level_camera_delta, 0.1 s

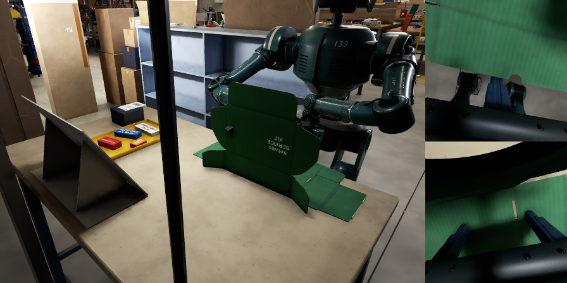R 106 511 883, -10 99 -12, -76 0 65, 104. L 325 532 961, -18 97 -19, -76 -2 65, 0. Base. Camera 527, 0 43 90, 100 1 0

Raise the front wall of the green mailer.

R500514503502501500501 L493493493496500503500 B500500500
